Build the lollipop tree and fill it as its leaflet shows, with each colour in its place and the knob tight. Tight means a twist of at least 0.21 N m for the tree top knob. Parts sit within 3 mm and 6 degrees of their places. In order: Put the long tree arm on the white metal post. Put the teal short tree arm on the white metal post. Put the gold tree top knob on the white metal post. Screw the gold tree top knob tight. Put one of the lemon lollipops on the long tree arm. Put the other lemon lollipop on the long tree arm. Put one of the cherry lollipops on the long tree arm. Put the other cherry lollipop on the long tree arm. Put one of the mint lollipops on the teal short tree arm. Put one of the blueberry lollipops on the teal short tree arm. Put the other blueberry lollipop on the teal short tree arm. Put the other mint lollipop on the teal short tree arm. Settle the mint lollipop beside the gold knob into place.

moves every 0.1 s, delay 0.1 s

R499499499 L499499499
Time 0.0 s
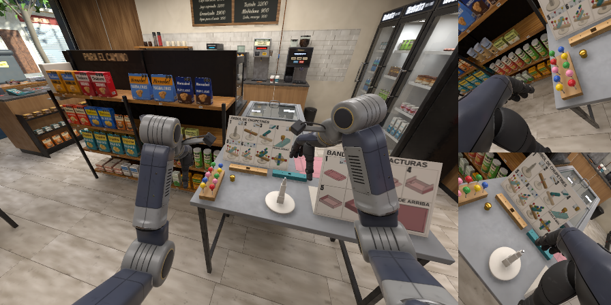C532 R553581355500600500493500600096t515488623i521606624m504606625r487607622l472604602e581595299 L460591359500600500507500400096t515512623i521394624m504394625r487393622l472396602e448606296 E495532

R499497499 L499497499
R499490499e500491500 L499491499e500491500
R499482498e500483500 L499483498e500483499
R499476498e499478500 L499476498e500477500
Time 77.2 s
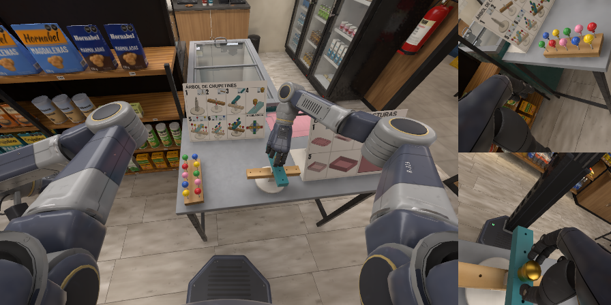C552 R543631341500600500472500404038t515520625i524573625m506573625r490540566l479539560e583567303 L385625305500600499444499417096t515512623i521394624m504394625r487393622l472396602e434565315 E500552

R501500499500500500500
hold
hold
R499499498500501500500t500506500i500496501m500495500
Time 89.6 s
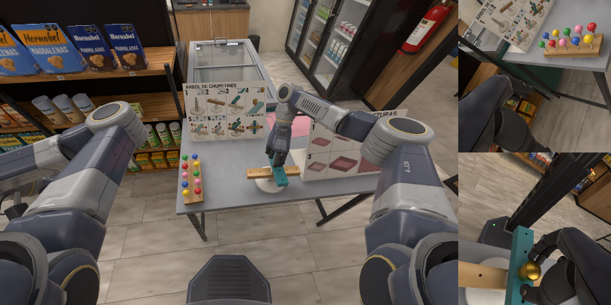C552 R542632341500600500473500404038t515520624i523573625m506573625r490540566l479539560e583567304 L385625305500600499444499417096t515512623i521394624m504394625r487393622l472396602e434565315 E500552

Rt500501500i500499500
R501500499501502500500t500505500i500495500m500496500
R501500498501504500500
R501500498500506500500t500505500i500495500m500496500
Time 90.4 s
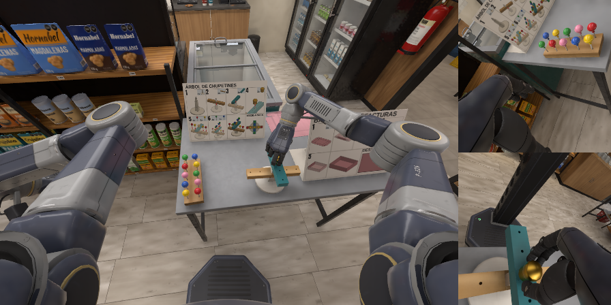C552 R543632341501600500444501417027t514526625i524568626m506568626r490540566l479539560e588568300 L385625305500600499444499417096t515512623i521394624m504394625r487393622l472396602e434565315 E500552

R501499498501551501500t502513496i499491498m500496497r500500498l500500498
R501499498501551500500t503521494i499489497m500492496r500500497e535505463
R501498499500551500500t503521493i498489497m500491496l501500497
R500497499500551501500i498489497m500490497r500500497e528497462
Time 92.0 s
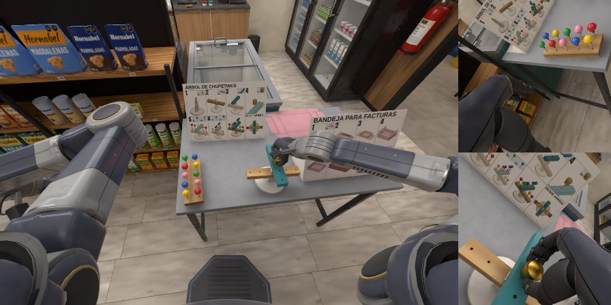C552 R542633340499600499489501599022t515529624i524566625m505566625r490542557l478541552e613562273 L385625305500600499444499417096t515512623i521394624m504394625r487393622l472396602e433565315 E500552

R500498499500550499500e471520539
R500498500500551499500
R501498499500538499500
R501498498500517499500
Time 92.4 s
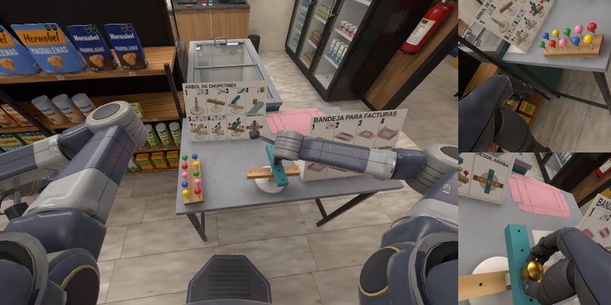C552 R542632340499600500557501582022t515528624i524565625m505566624r490542556l478542551e602571287 L385625305500600499444499417096t515512623i521394624m504394625r487393622l472396602e434565315 E500552

hold
hold
R501497499500498500500t501514496i499492498m500494498
R501498499500493500500t500504499i500498499m500498499
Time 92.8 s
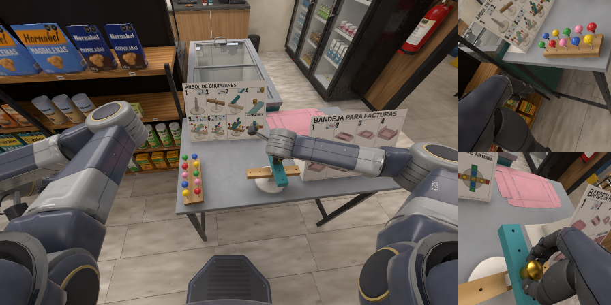C552 R542632340500600500563500578022t515528624i524565625m505566625r490542556l478542551e598574290 L385625305500600499444499417096t515512623i521394624m504394625r487393622l472396602e434565315 E500552

R501498499500476500500t500499500i500501500m500501500e519486484
R501498499500458500500t500498500i500502500m500502500
R501498498500450500500t500498500i500503500m500504500e532477463
R501499498500449500500t499497500i500505500m500505500
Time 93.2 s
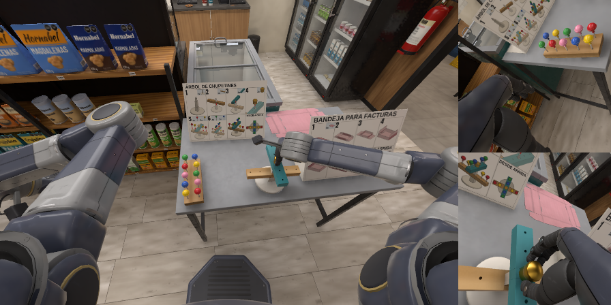C552 R543632341500600500525500597028t516525624i524568625m505568625r490542556l478542551e605569284 L385625305500600499444499417096t515512623i521394624m504394625r487393622l472396602e434565315 E500552

R501500498500455501500t499495500i500506500m500505500r500498503l500499501e518473473
R500500499500462501500m501502500r500498506l501498506e508465487 Le501501500
R500499499500466501500i500502500m501501500l500498504
R500499500500469501500t500499500l501498504
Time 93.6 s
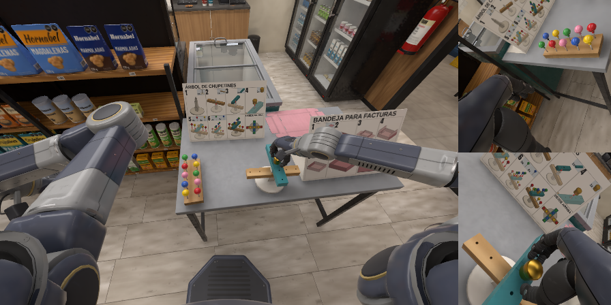C552 R542632340501600499462501592038t515521624i524574625m506573625r490540560l478540554e613556273 L385625305500600499444499417096t515512623i521394624m504394625r487393622l472396602e433565315 E500552

R500499500500473501500r500500502l501499503
R500498500500475501500r500500502e502505498
R501499500500475501500r500500502
R500500499500470500500r500500502l500500502
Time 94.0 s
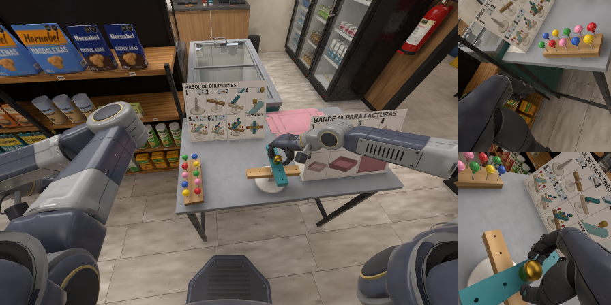C552 R543632341501600499428501570038t515520624i524574625m506573625r490540564l479539558e613550272 L385624305500600499444499417096t515512623i521394624m504394625r487393622l472396602e434565315 E500552

R499500499500464500500r500500502e498536505
R499499499500460501500
R500499500500455500500e484522524
R500500500501451500500e476512535
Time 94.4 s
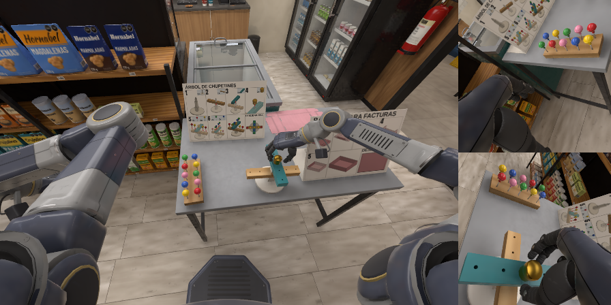C552 R543632341500600499401500513038t515520624i524574625m506573625r490540566l479538559e610567277 L385625305500600499444499417096t515512623i521394624m504394625r487393622l472396602e433565315 E500552

R499500500500448500500
R499499499500448500500e464501542
R500499499500448499500
R500499499501448499500e459492537
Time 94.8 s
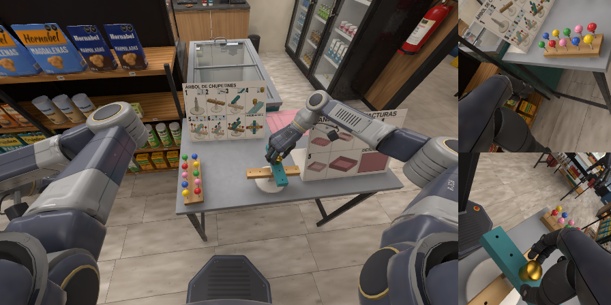C552 R543632341499600500415499448038t515520624i524574625m506573625r490540566l479539559e600569289 L385625305500600499444499417096t515512623i521394624m504394625r487393622l472396602e434565315 E500552

R499500499501448499500
R500499499500453499500
R500499499500471498500e475494516
hold
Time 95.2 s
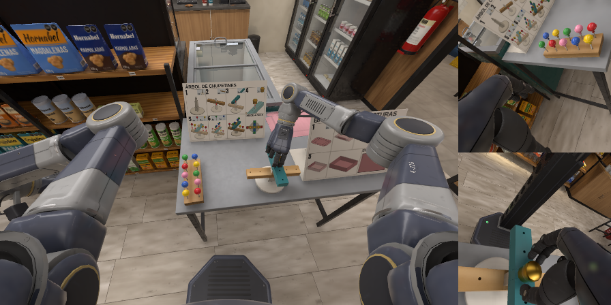C552 R542632340499600499469499405038t515520624i524574625m506573625r490540566l479539559e585566302 L385625305500600499444499417096t515512623i521394624m504394625r487393622l472396602e434565315 E500552

hold
R502500499
hold
hold
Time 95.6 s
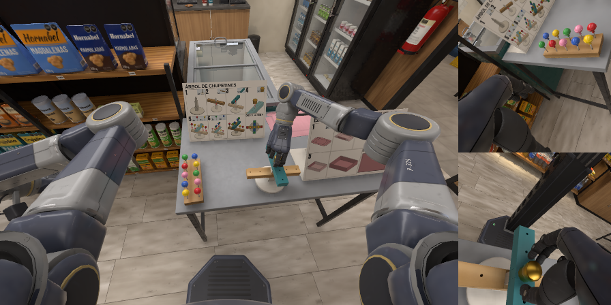C552 R543631341500600500473500404038t515520624i524574625m506573625r490540566l479539559e583565304 L385624305500600499444499417096t515512623i521394624m504394625r487393622l472396602e433565315 E500552

R501500499
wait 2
Rt500501500i500499500
R500500499500501500500t500505500i500495500m500496501
R499500499500503500500
R499499498500507500500t500505500i500494500m500495500
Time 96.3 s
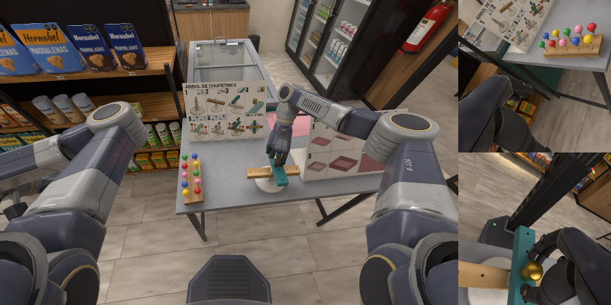C552 R543632341501600500472500404036t515522624i524572625m506572625r490540566l479539559e583565304 L385624305500600499444499417096t515512623i521394624m504394625r487393622l472396602e434565315 E500552

R500499498500512500500t500504500i500494500m500494500
R501500499501526500500t500504500i499494500m500494500e517505489
R501500499501540500500t501503499i499498499m500498499e528505481
R502499499500547501500t502511497i499495498m500496497r500500498l500501498
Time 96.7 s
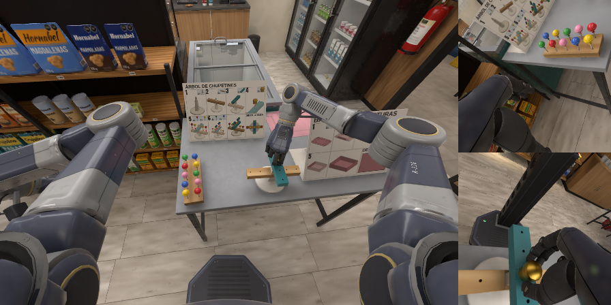C552 R543632341501600500451501413026t514526625i524567626m506567626r490540566l479539559e587566301 L385625305500600499444499417096t515512623i521394624m504394625r487393622l472396602e434565315 E500552

R502499499500549501500t503519494i498491497m500493496r500500497l501500497e536506468
R502499498500549501500t503520494i498489497m499491496l501500497
R501498498501545500500i498488497m499490497r500500497l501501497e531499465
R500498498501528500500r500500497l501501497
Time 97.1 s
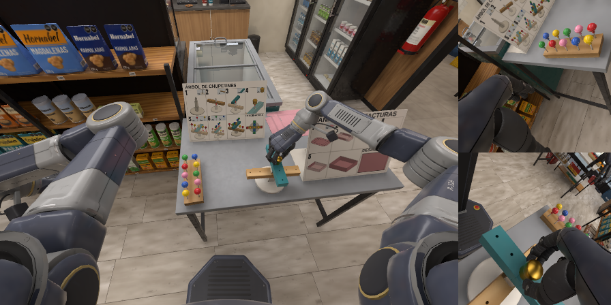C552 R543633341501600499406500466023t514529623i524566625m506567625r490540563l479539557e602569287 L385625305500600499444499417096t515512623i521394624m504394625r487393622l472396602e433565314 E500552

R500498499500510501500
Rr500500497l500500498
R500498499
hold
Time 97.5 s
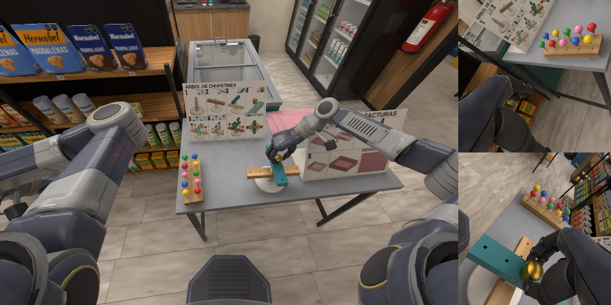C552 R543632341500600499400500491022t514528624i524566625m506566625r490540560l479540554e607569282 L385624305500600499444499417096t515512623i521394624m504394625r487393622l472396602e434565315 E500552

Rt503519494r500501498l500501498
R500497498
R500496498
Rr499501499l500501499
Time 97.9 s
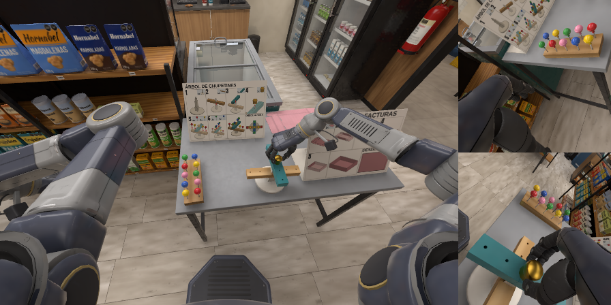C552 R543632340500600499400500490023t514528624i524566625m506566625r490541557l479541551e607568281 L385624305500600499444499417096t515512623i521394624m504394625r487393622l472396602e433565314 E500552

hold
hold
R500499498501501500500t504523492i498487496m500489495r500501499
R500500498501502500500t506534486i497481493m500483492r500501500
R500500498500503500500t506535485
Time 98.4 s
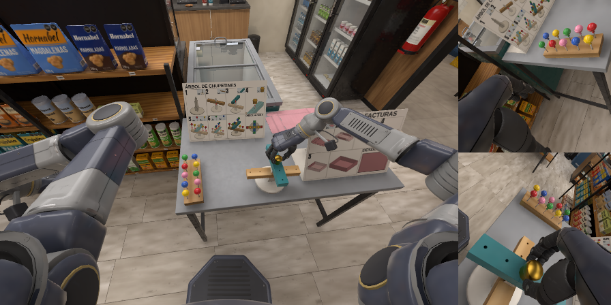C552 R543632340500600500400500491022t514528624i524566625m506566625r490542556l478542551e607569281 L385624304500600499444499417096t515512623i521394624m504394625r487393622l472396602e433565314 E500552

R500500498500508499500t506536484i497479493m500482492r500501500
R500500498500526499500e511492485
R500500498500543500500
R500500497500543500500e515477478
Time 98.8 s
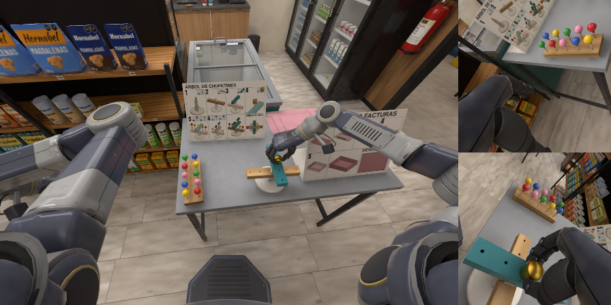C552 R543633340501600500401501510021t514529624i524565625m507565625r490543556l478542551e610567277 L385625305500600499444499417096t515512623i521394624m504394625r487393622l472396602e434565314 E500552

R500500498500536500500e505463493
R500500498500532500500
R500500498501524500500
R500499498501512500500
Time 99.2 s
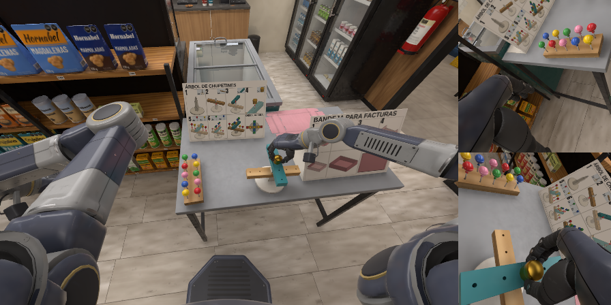C552 R542632341500600499422500563020t512529624i524564625m507565625r490543556l478542551e613553272 L385624305500600499444499417096t515512623i521394624m504394625r487393622l472396602e433565315 E500552

R501499499t511536484i497482493m498481492
hold
R501499499
Rt512537483
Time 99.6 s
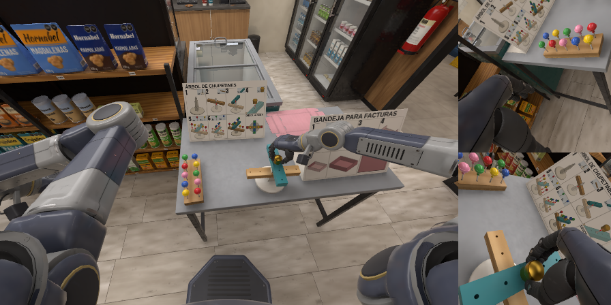C552 R542632340499600500429499570020t511529624i524563625m507565625r490543556l478542551e612549272 L385624305500600499444499417096t515512623i521394624m504394625r487393622l472396602e434565315 E500552

R501499499499502499500e496492505
R501500499499510499500e493483508
R500500498500518499500e493483507
R499500497500522500500e498500503
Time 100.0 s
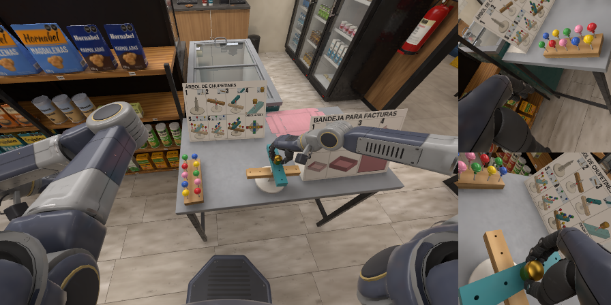C552 R542633340500600499433500574020t512529624i524564625m507565625r490543556l478542551e611546274 L385625305500600499444499417096t515512623i521394624m504394625r487393622l472396602e434565315 E500552

R499500498500524500500t513537483m498481491e503517500
R500499498500522500500
R500498499500513500500
hold
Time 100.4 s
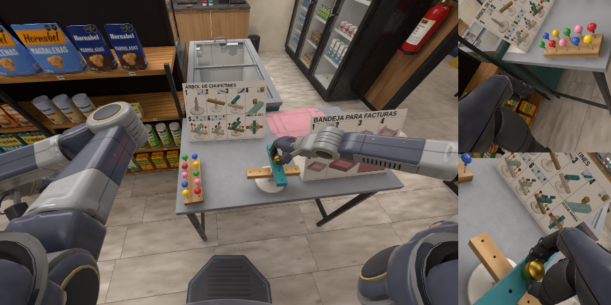C552 R542633340499600500460500592018t510531623i525563625m505565625r490543556l478542551e612549273 L385624305500600499444499417096t515512623i521394624m504394625r487393622l472396602e433565315 E500552

Rt516535483i496481492
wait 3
R499498499t517535483m501483492
hold
hold
Rt512524491i497487496m499488495
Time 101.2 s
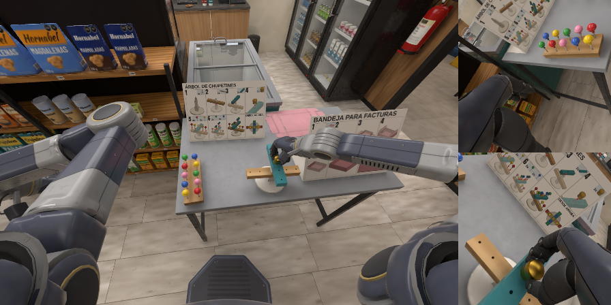C552 R542633340499600500463500593018t511530623i525564625m506565625r490543556l478542551e612550274 L385624305500600499444499417096t515512623i521394624m504394625r487393622l472396602e433565315 E500552

R498498499t503506499i499497499m499497499
Rt500499500i500501500m500501500
Rt500498500i500503500m500502500
Rt501498500i500504500m500503500
Rt501495500i500505500m500505500r500499501l500500501
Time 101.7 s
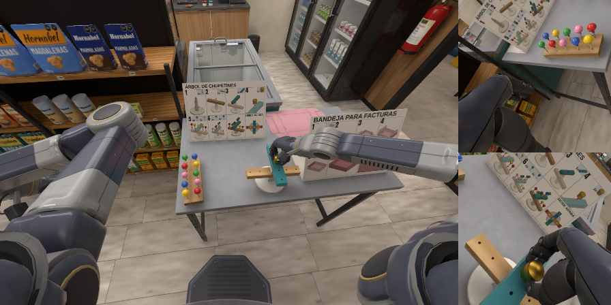C552 R542633340500600500463500593024t509527624i525566625m505567625r490543556l478542551e612550274 L385624305500600499444499417096t515512623i521394624m504394625r487393622l472396602e433565315 E500552

Rt504489500i499509500m500511500r500498503l500499503
Rt505489500i499508500m501508500r500499503l501497504
Rt504494500m501504500r500499506l501498505
Rt502500500r500499505l500499503
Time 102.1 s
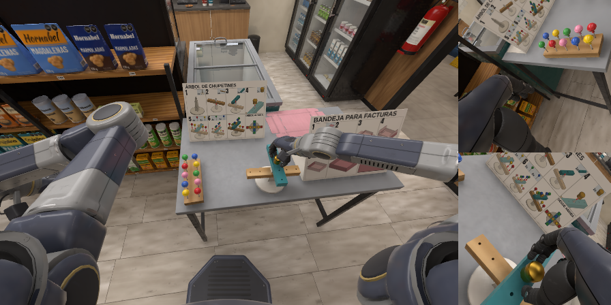C552 R542632341500600500463500593042t513518624i524574625m506576625r490542559l478540553e612550274 L385624305500600499444499417096t515512623i521394624m504394625r487393622l472396602e434565315 E500552

R501497499r500500503l500500502
R501488499t500501501r500500502l500500502
R497479499r500500502
R488473500500498500500l501500502e495486504
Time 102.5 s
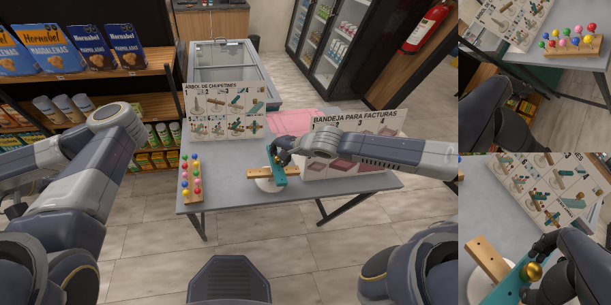C552 R542630341500600500463500593044t515517624i524576625m506576625r490541564l478539557e612549273 L385624305500600499444499417096t515512623i521394624m504394625r487393622l472396602e434565315 E500552

R477476502500495500500l501500502e492497512
R463487506500491500500r500499501e486507525
R453500508500489500500e477511536
R448509506500489500500e472512539
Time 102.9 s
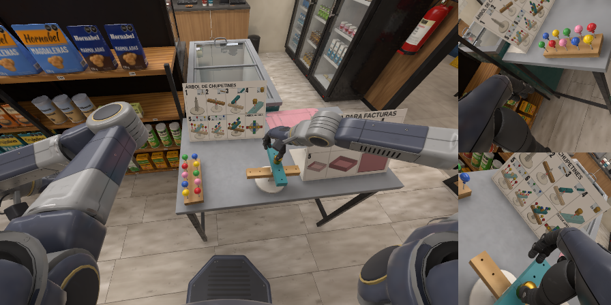C552 R532622343500600500456500590044t515517625i524576625m506576625r490541565l479539559e608547279 L385624305500600499444499417096t515512623i521394624m504394625r487393622l472396602e434565315 E500552

R448513504500490500500e469515537
R449515504501491500500e466516535
R450517505501491500500e464518532
R451517506501491500500e461517529
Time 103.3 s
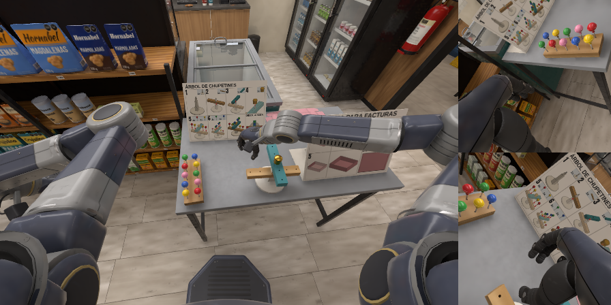C552 R510627345500600499443501582044t515517625i524576625m506576625r490540566l479539560e595552295 L385625305500600499444499417096t515512623i521394624m504394625r487393622l472396602e434565315 E500552

R452518506500491501500e461517525
R452517506500491501500e460517521
R452516505501491500500e459517518
R451517505501491500500e457517515
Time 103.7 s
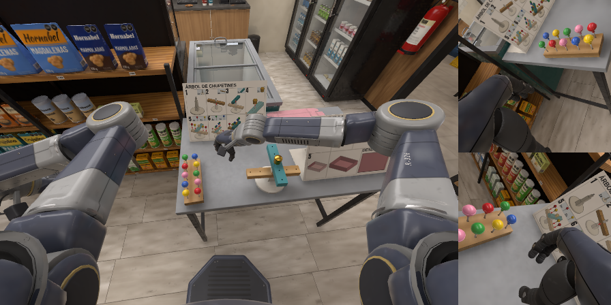C552 R488635349500600499432501573044t515517625i524576625m506576625r490540566l479539560e578560307 L385625305500600499444499417096t515512623i521394624m504394625r487393622l472396602e434565315 E500552

R451518505501491501500e455517512
R454515505501491501500e457515508
R460513503501492501500e460515505
R470510502501495501500
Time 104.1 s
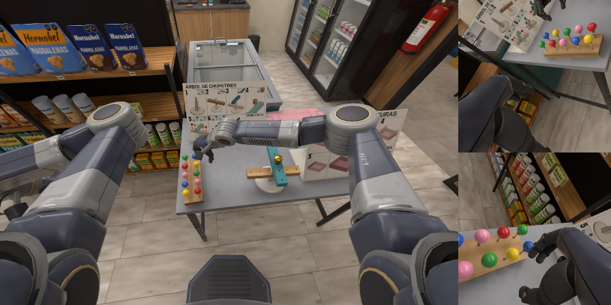C552 R465643352501600500421501562044t515517625i524576625m506576625r490540566l479539560e555568313 L385625305500600499444499417096t515512623i521394624m504394625r487393622l472396602e434565315 E500552

R481506501501497500500
R492502500500498500500
R499500500
hold
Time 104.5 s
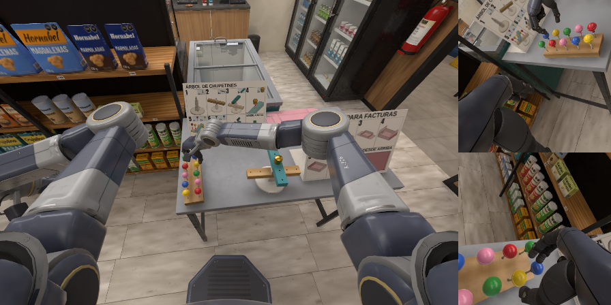C552 R458646352501600500419501558044t515517625i524576625m506576625r490540566l479539560e550570313 L385625305500600499444499417096t515512623i521394624m504394625r487393622l472396602e434565315 E500552

hold
hold
hold
R502500498
hold
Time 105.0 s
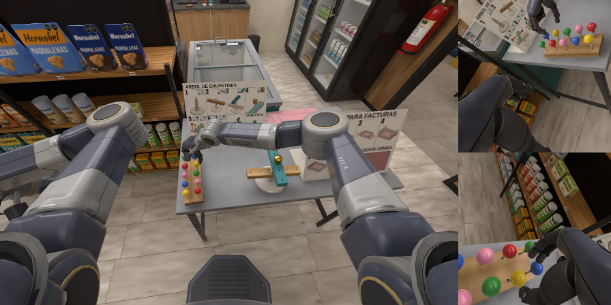C552 R457646353500600500419501558044t515517625i524576625m506576625r490540566l479539560e550570313 L385625305500600499444499417096t515512623i521394624m504394625r487393622l472396602e434565315 E500552

hold
hold
R502506497t500505500i500496500m500496500
R504512496t501509499i499496500m500496499r500500499l500500499
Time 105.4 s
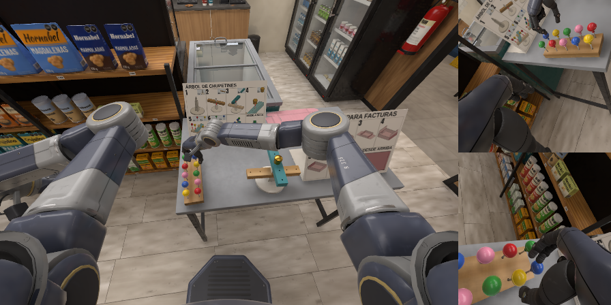C552 R458647353500600500419500558044t515517625i524576625m506576625r490540566l479539560e550570313 L385625305500600499444499417096t515512623i521394624m504394625r487393622l472396602e434565315 E500552

R504516496t500503500i500498500m500497500r500501500l500501500
R503516497501500501500t500507499i499497500m500496500
R502514498t500498500i500499500m500499500r500500501l500500501e497506499
R502511499t500498500e497504499
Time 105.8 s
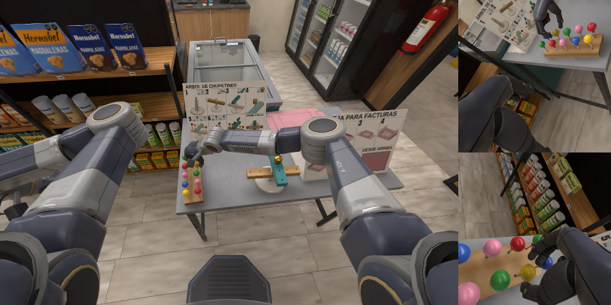C552 R459654352500600500419500558031t515525624i523572625m506571625r490541566l479540560e550574312 L385625305500600499444499417096t515512623i521394624m504394625r487393622l472396602e434565315 E500552

R501505499
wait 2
Rt500504500i500497500m500497500
R500499499t500505500i500496500m500496500
Ri500496500m500496500
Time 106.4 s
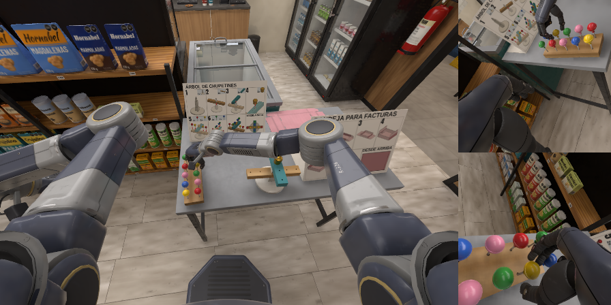C552 R459656352500600500419500558033t515523624i524571625m506571625r490540566l479539560e549575312 L385625305500600499444499417096t515512623i521394624m504394625r487393622l472396602e434565315 E500552

Rt500504500i500496500m500496500
Rt500502500i500499500m500499500r500500499l500500499
Rr500500498l500500498
R500499499t500503499i500499500m500499500r500500497l501500497
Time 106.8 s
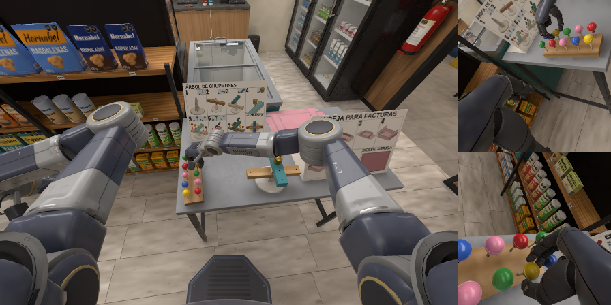C552 R459656352500600500419500558024t515527624i524567625m506566625r490540566l478539560e549575312 L385625305500600499444499417096t515512623i521394624m504394625r487393622l472396602e434565315 E500552

hold
R499499498
R499498498t500502500r500501499
R500496499l500501499
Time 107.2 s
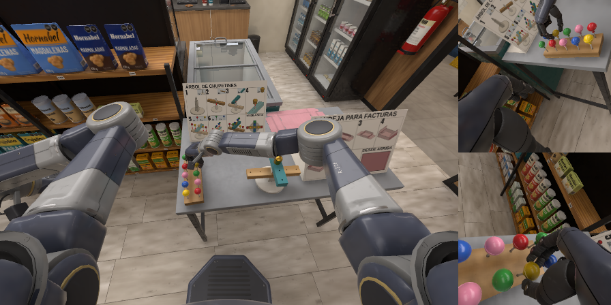C552 R458656352500600500419500558024t515528624i524567625m506567625r490540563l479539557e549575312 L385625305500600499444499417096t515512623i521394624m504394625r487393622l472396602e434565315 E500552

R501493499
R501488499i500498500
R501483499
R501476500
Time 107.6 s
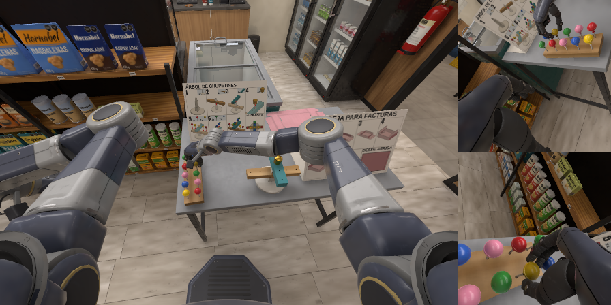C552 R458653352500600500419500558024t515528624i524567626m506566625r490541563l479540556e549574312 L385625305500600499444499417096t515512623i521394624m504394625r487393622l472396602e434565315 E500552

R501470500e503483503
R501466500
R501467499
R501473499
